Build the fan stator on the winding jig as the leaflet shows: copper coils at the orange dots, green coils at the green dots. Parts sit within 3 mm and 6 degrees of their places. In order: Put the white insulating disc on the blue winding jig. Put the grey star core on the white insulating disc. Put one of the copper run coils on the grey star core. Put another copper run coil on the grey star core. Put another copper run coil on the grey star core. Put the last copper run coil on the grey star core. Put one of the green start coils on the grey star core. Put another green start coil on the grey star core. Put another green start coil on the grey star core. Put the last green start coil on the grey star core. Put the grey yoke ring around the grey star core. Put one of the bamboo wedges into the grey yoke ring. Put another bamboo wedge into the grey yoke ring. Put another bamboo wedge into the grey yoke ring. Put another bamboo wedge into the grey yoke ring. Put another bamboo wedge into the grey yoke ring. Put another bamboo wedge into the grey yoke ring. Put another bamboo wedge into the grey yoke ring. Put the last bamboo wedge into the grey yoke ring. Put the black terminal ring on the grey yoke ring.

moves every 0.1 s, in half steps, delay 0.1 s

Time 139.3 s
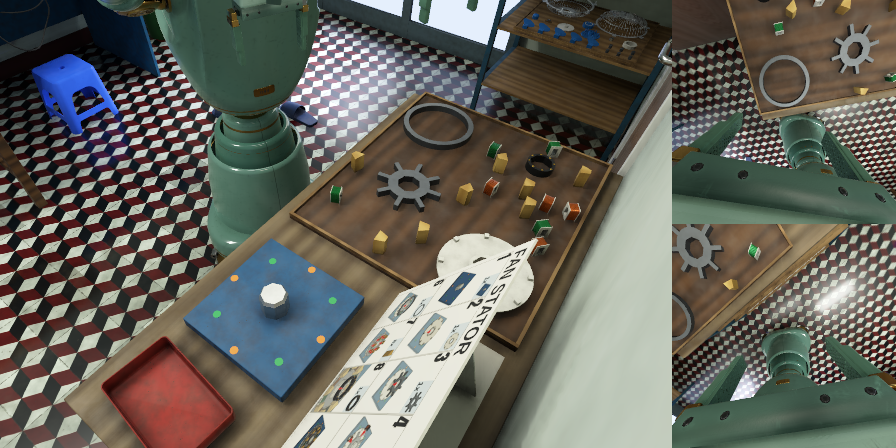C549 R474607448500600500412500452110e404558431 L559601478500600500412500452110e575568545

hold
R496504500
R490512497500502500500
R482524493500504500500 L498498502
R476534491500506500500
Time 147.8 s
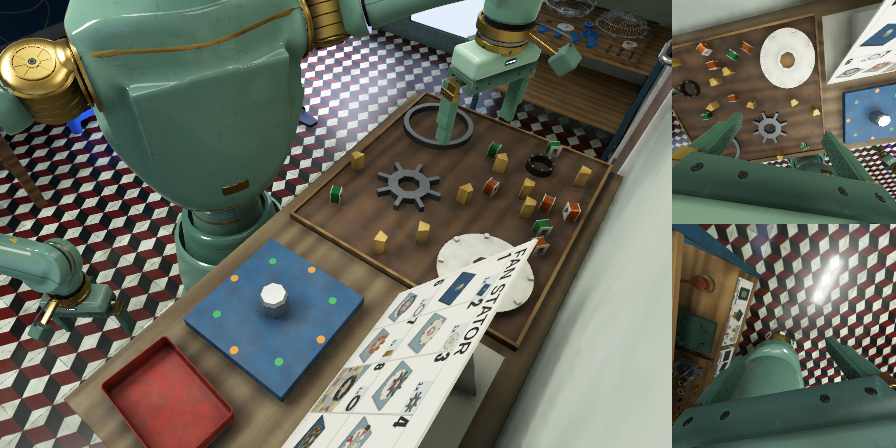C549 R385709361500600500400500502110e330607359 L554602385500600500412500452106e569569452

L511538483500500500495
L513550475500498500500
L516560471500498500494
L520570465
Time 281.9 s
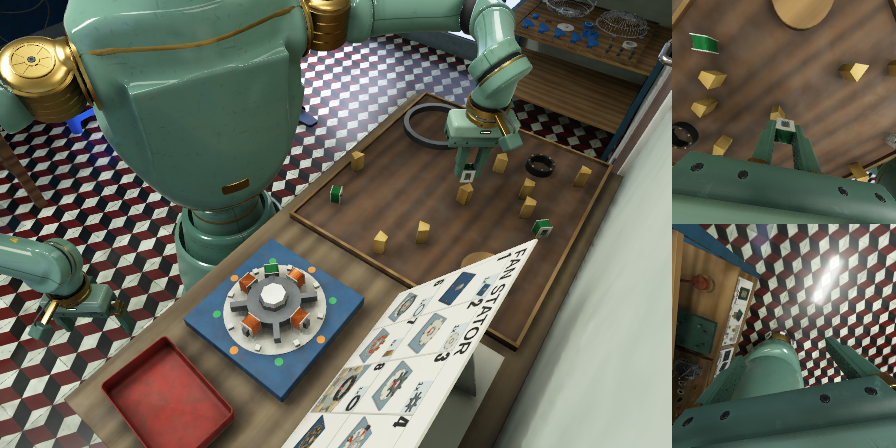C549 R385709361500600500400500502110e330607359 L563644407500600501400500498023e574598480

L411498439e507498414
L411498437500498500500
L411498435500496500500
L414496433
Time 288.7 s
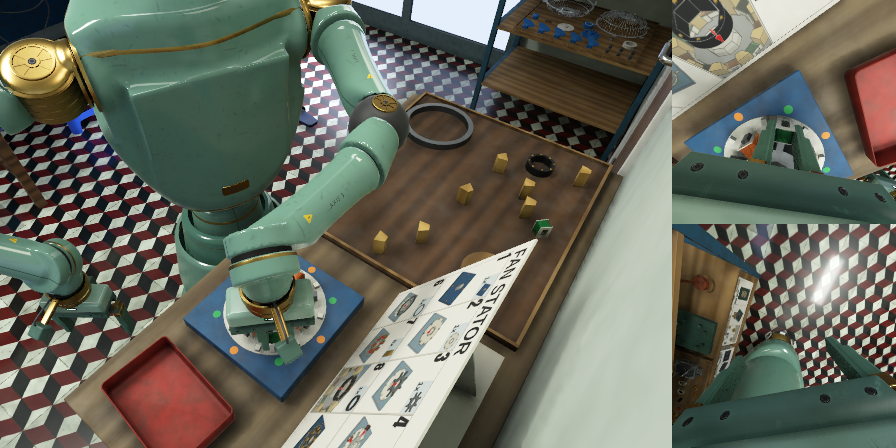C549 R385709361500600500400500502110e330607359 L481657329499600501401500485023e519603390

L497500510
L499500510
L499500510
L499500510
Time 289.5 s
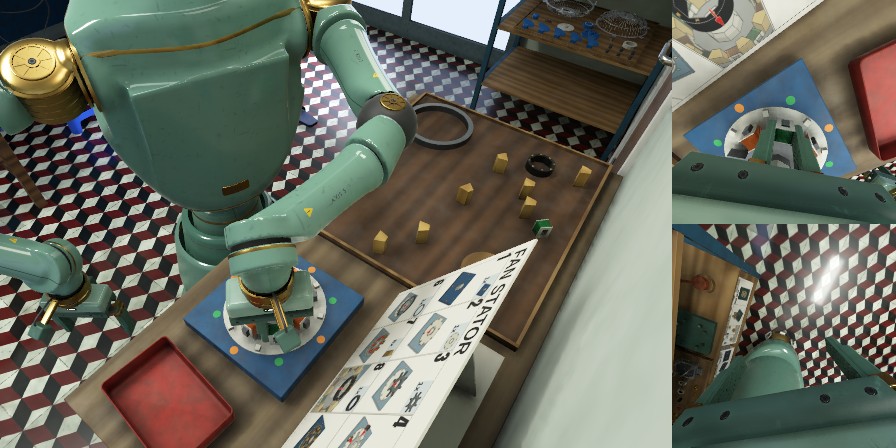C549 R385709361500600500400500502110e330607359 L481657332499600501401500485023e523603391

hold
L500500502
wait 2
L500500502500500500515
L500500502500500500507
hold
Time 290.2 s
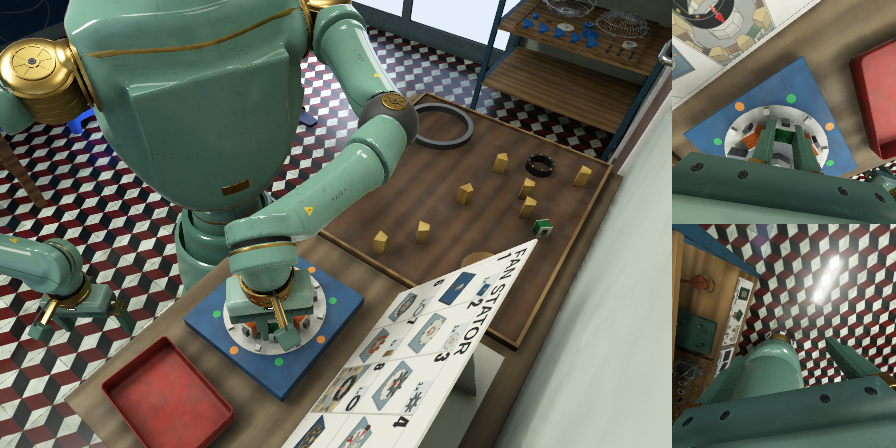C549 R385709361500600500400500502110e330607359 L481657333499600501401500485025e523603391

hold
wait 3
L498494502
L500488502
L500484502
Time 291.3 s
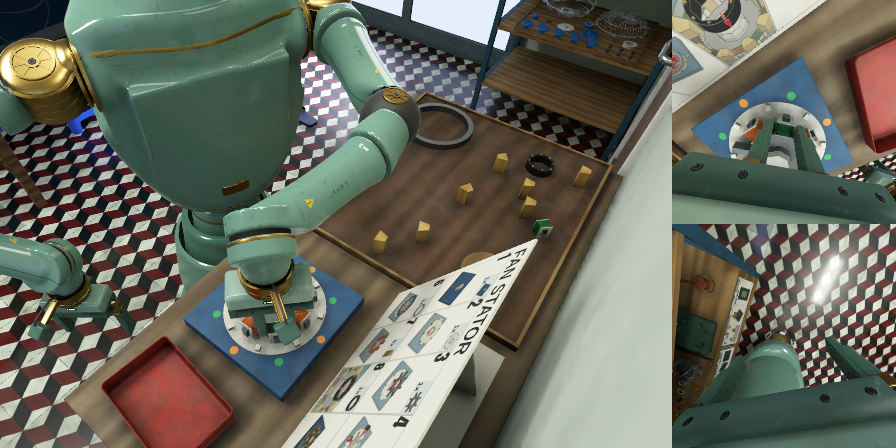C549 R385709361500600500400500502110e330607359 L481653333499600501401500485030e523600391

L500474500
L500476502
L500484502
L500492502
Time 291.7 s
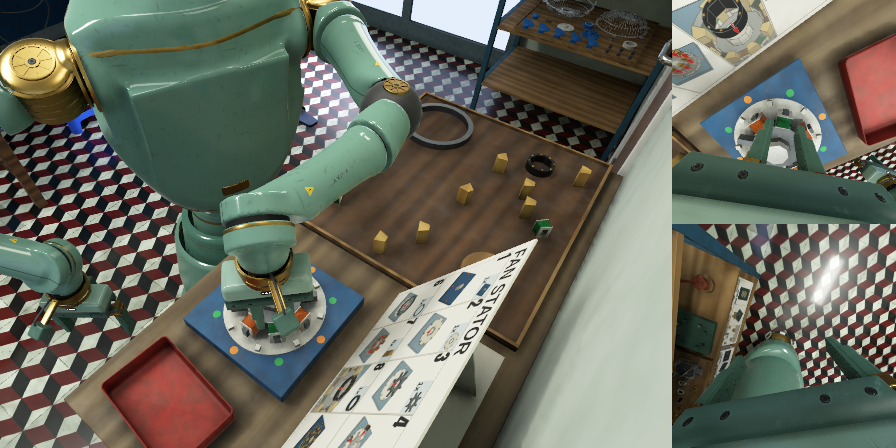C549 R385709361500600500400500502110e330607359 L481647333499600501401499485030e523597391

hold
hold
L508500508
L515500517
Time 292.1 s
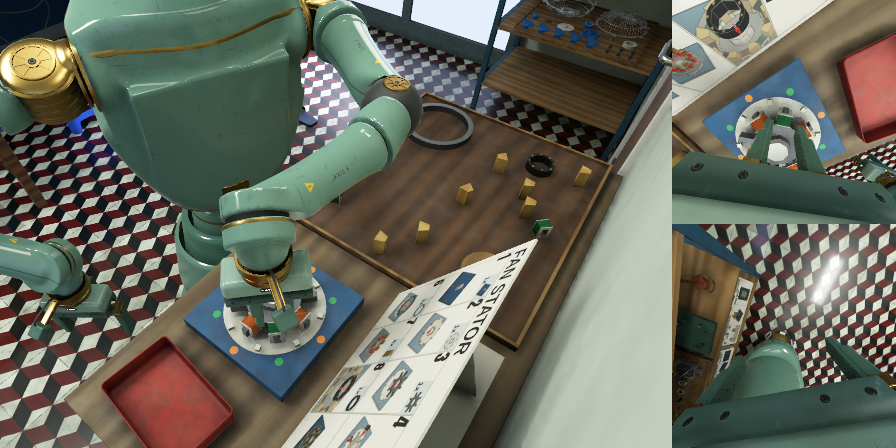C549 R385709361500600500400500502110e330607359 L481646333499600501401499485030e523596391

L527498526
L536496536
L545496549
L555496561
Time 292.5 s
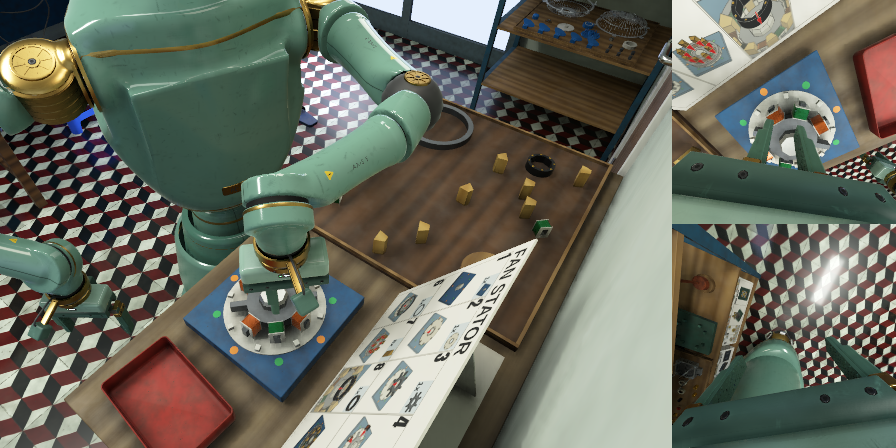C549 R385709361500600500400500502110e330607359 L489646341500600500401500486030e535596396

L564496570500502500500
L572496574
L574496578e578502568
L572496582e574504574
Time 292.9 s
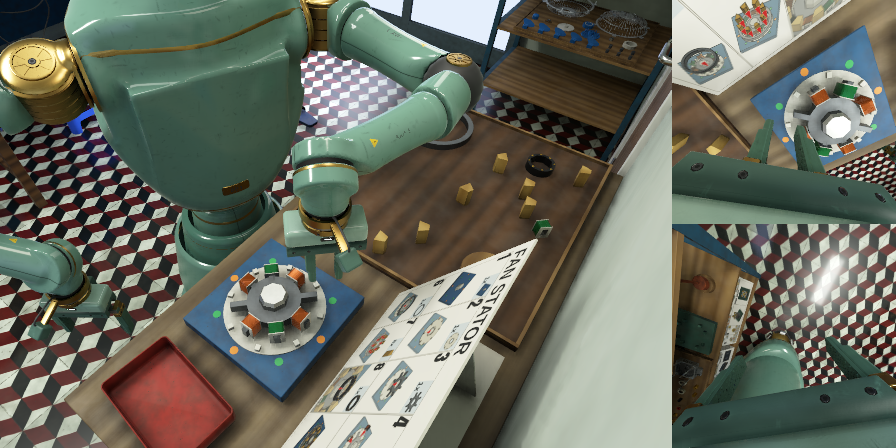C549 R385709361500600500400500502110e330607359 L501645354499600499401499486030e548595405

L576498580502502500500
L580498573
L586498567
L591498561502500500504
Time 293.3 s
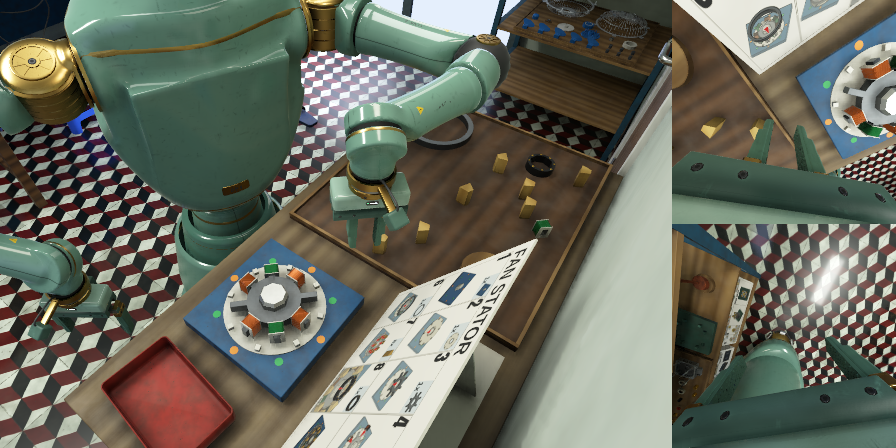C549 R385709361500600500400500502110e330607359 L517645370499600499401499487030e563596422

L593498551
L596496541502502498500
L600498536e524512575
L602500534500502500500
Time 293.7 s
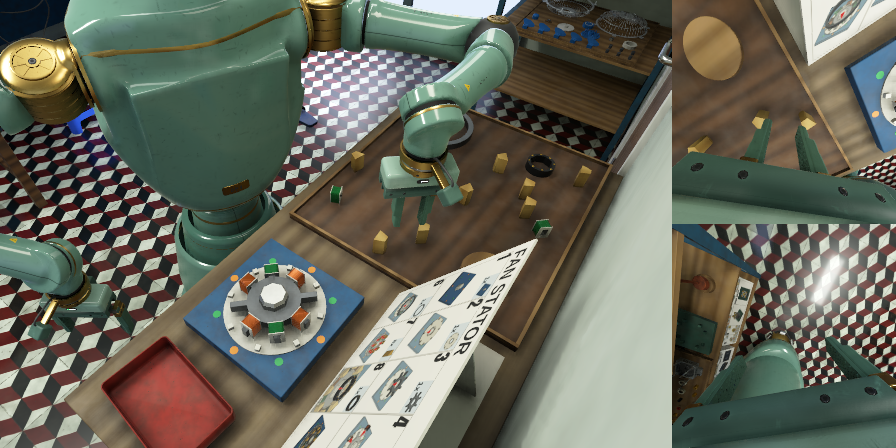C549 R385709361500600500400500502110e330607359 L540644381499600500401499488034e573597445

L607502528
L607502520
L607500512
L608498510500502498505
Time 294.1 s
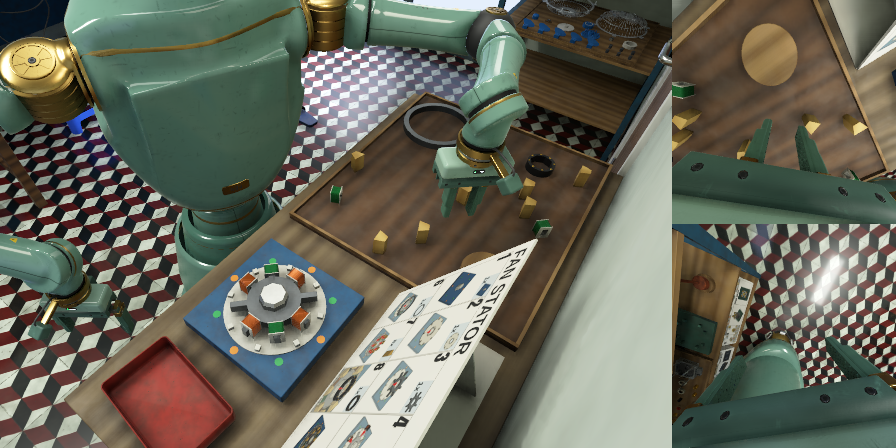C549 R385709361500600500400500502110e330607359 L559645385499600500401499489034e574599454

L608500508
L608500508
L600498508
L590496507
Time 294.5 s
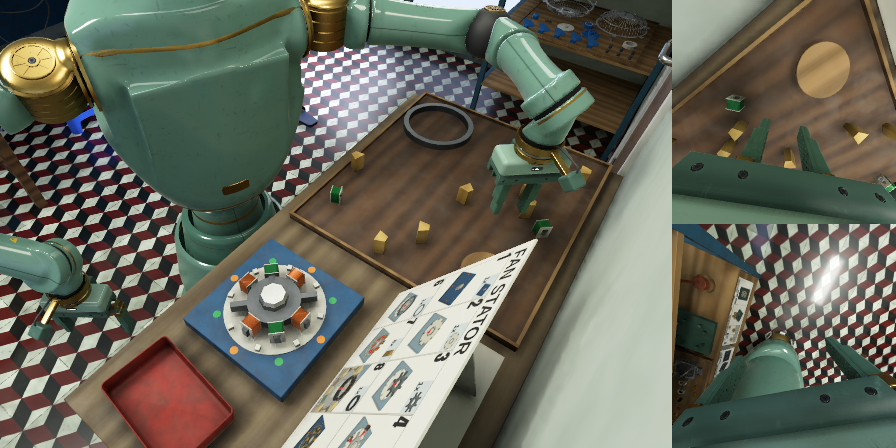C549 R385709361500600500400500502110e330607359 L585645387498600500401498490039e575600458

L580498506500502498500
L570504506500502498503
L552516505
L534530504500500498496
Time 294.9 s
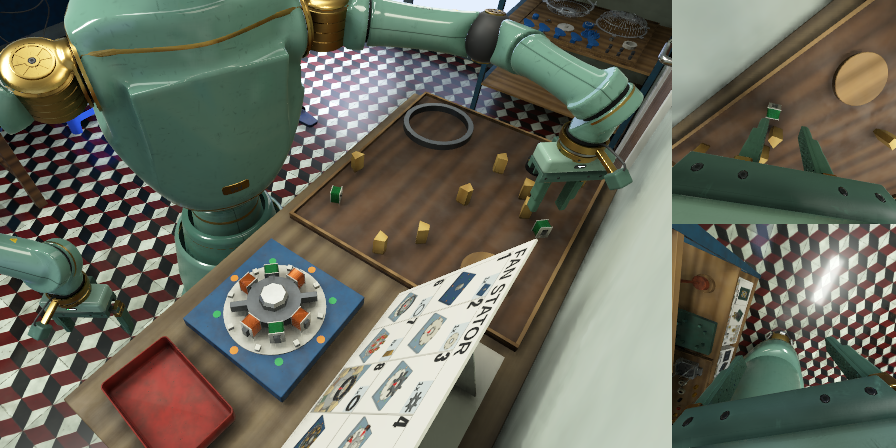C549 R385709361500600500400500502110e330607359 L599645389499600500400499491042e575600456

L514534501
L504530500
L500524500
L500518500
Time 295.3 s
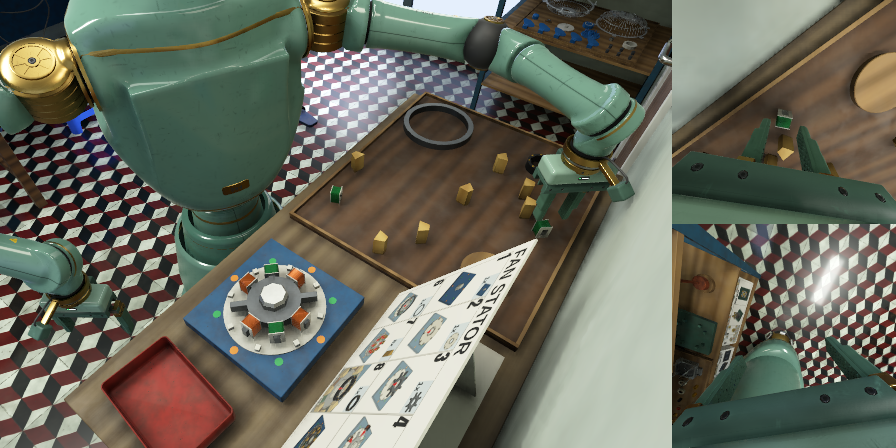C549 R385709361500600500400500502110e330607359 L602653389499600500400499491038e574604455

L500510500
hold
hold
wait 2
L498506502
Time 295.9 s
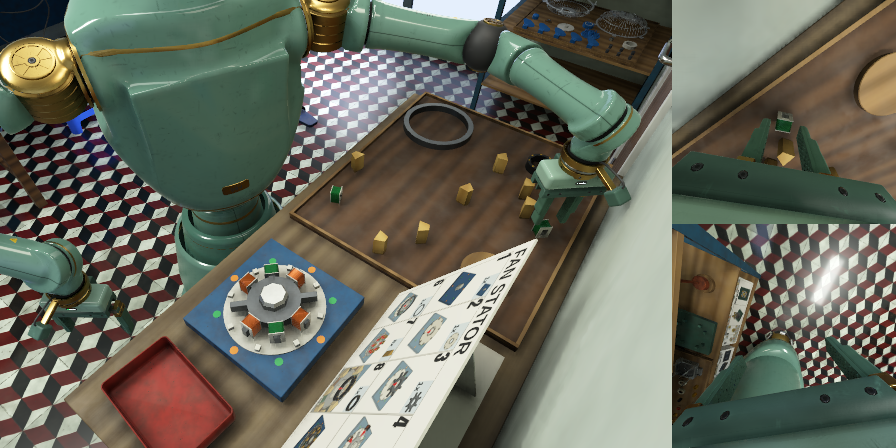C549 R385709361500600500400500502110e330607359 L602654389499600500400499491038e574604455

L498514502498500500500
L496518504
L498518504
L498518502
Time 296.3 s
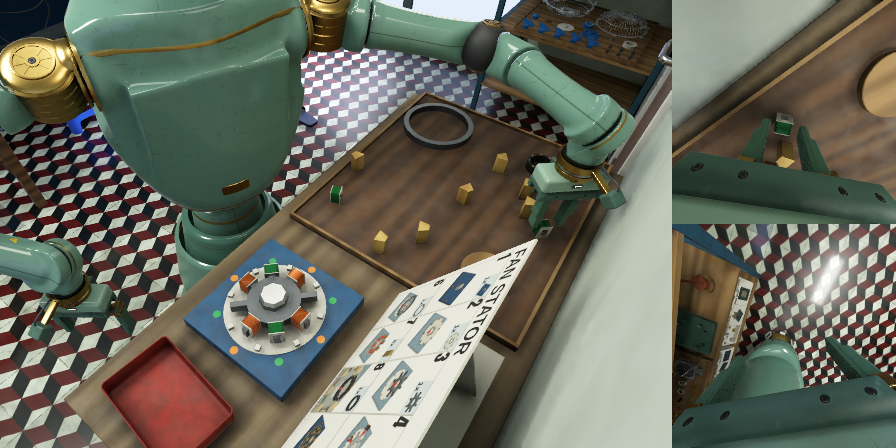C549 R385709361500600500400500502110e330607359 L601658390499600499400499491038e574606456

L500518500
L502516500
L502514500
L500508500
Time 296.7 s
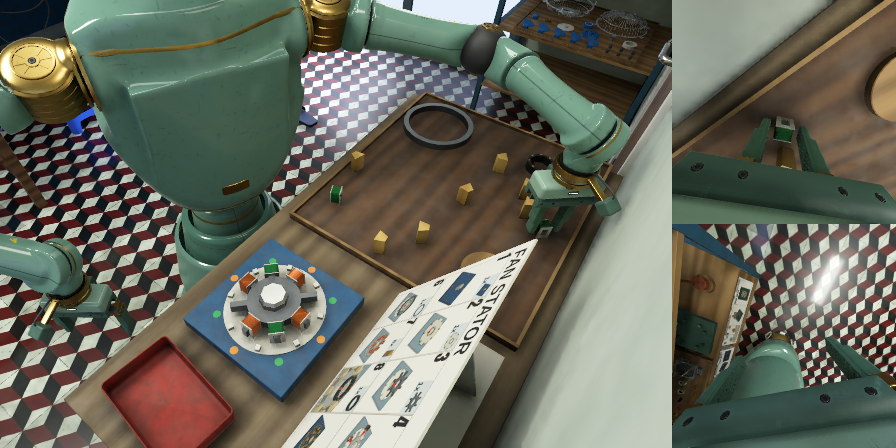C549 R385709361500600500400500502110e330607359 L601661389499600499400499491038e574607456

hold
hold
L498498502500500498493
hold
L500500502500500500500
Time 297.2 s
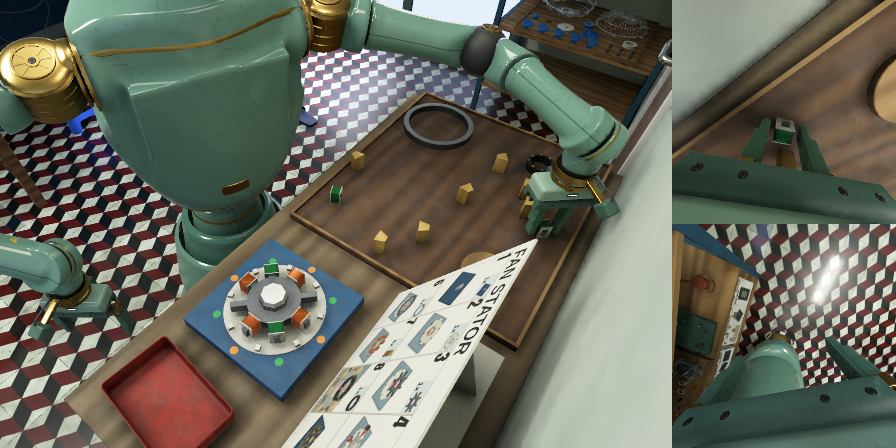C549 R385709361500600500400500502110e330607359 L601662389500600499400500491031e574607456

hold
hold
hold
L500498500500500500491
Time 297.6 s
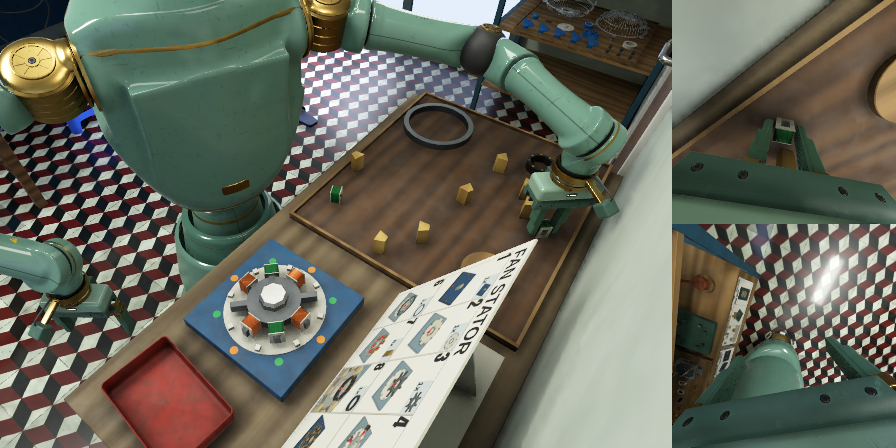C549 R385709361500600500400500502110e330607359 L601662390500600499400500491031e574608456

hold
hold
hold
L498498500500500500490
L498498500500500500490
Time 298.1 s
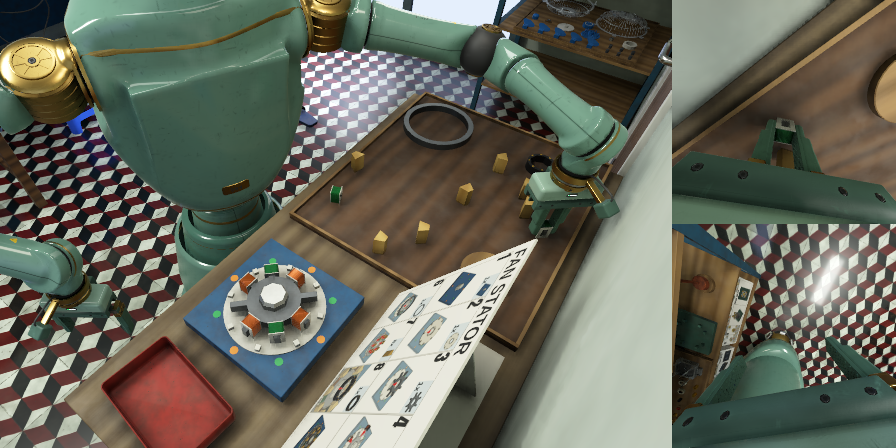C549 R385709361500600500400500502110e330607359 L601662389500600499400500491023e574607456

L500498502500500500490
hold
hold
hold
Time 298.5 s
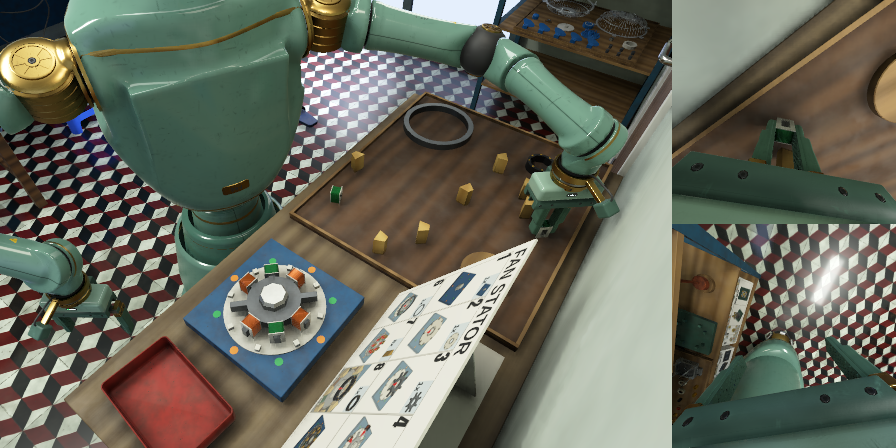C549 R385709361500600500400500502110e330607359 L601662390500600499400500491023e574607456

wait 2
L500490500
L498478500
L498462498
L498450498
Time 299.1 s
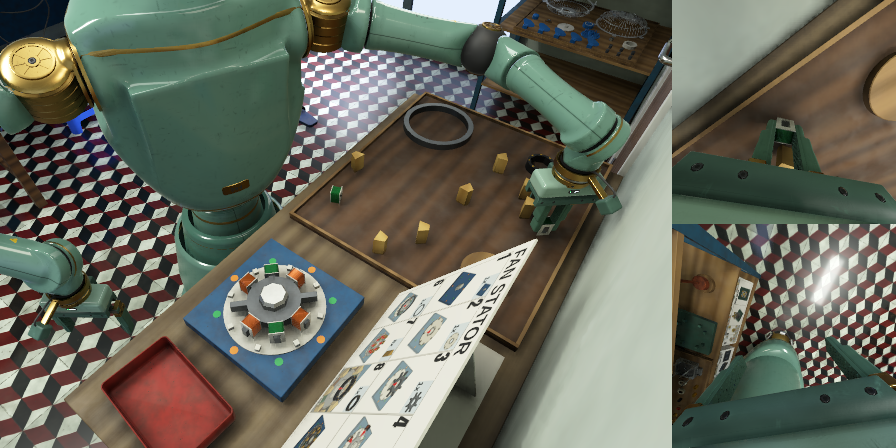C549 R385709361500600500400500502110e330607359 L601658389500600499400500491023e574606456

L494440500500502500500
L484438503500504500500
L452452499500514500500
L420470494500522500500
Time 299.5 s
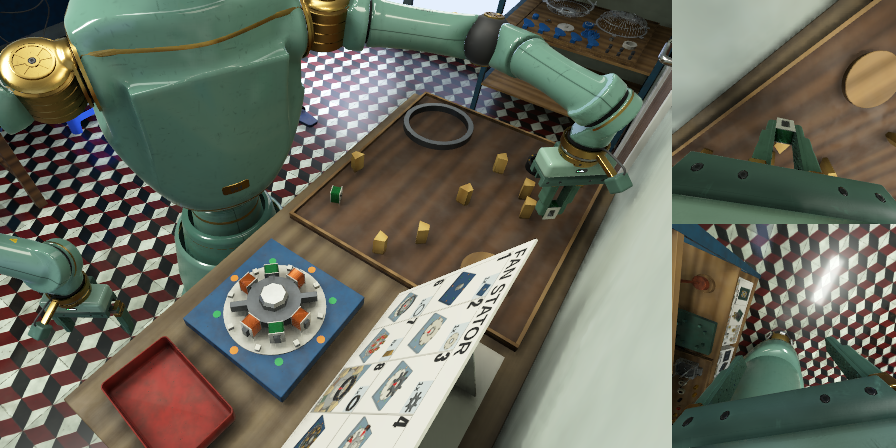C549 R385709361500600500400500502110e330607359 L599647389500600499400500493023e575602457

L402488491500526500500
L394496490500528502500
L394498492502530502500
L392496492502530502500
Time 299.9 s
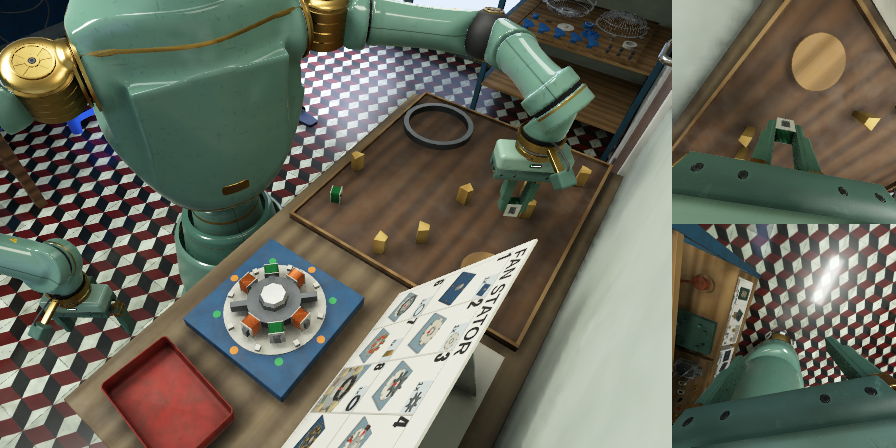C549 R385709361500600500400500502110e330607359 L578644387501600499401501512023e575601459

L392496492500530502500
L394498490500530502500
L394500490500530502500
L395500486500530502500
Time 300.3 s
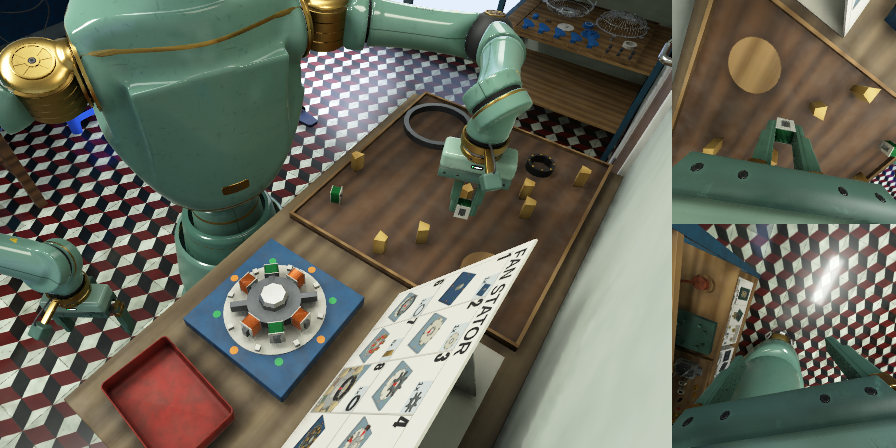C549 R385709361500600500400500502110e330607359 L556644385500600499406500534023e575601455

L393500480500530502500
L391502476500530500500
L389500474500530500500
L392496470500530502500
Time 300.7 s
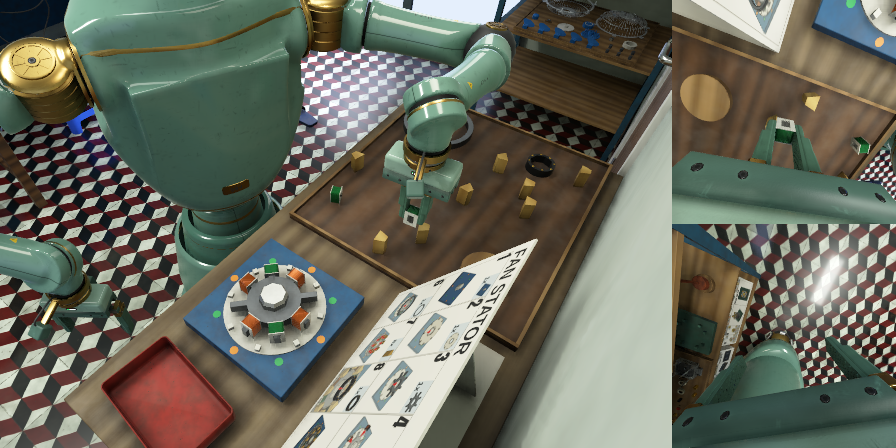C549 R385709361500600500400500502110e330607359 L531644380500600499417501556023e571600439

L396496466500530502500e461504414
L400496462500530500500e455506413
L406496463500530500500
L408498461498530500500
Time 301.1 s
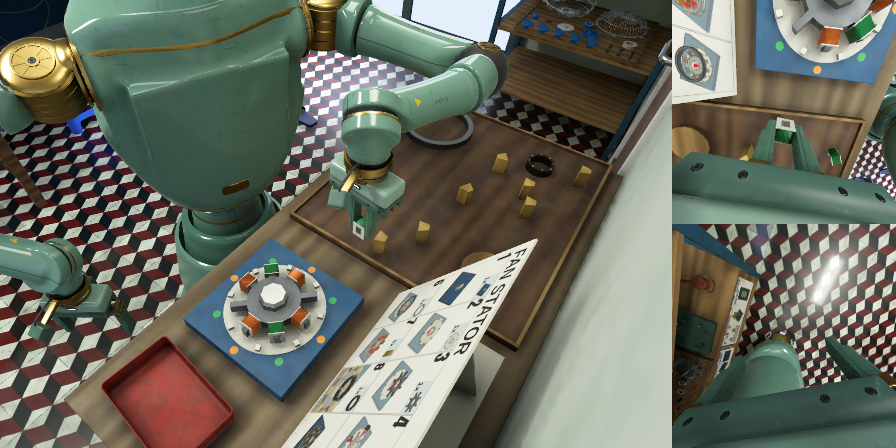C549 R385709361500600500400500502110e330607359 L512644373500600500429500571023e564601425

L406500459498530502500
L404502455498530502500
L403498452498530500500e422510428
L403496452498528500500e416510433
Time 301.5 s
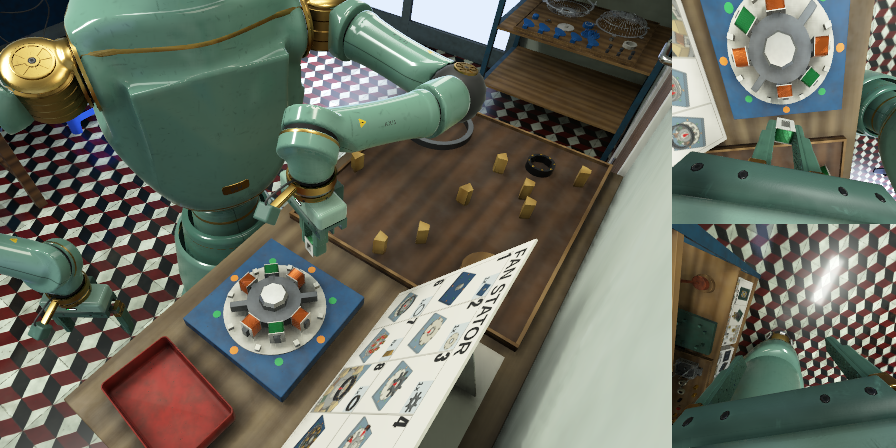C549 R385709361500600500400500502110e330607359 L492644364500600500447500585023e551601408

L404496455498528500500e413508441
L408496457498528502500e415508451
L412498455498528502500e412512457
L418500453498528500500
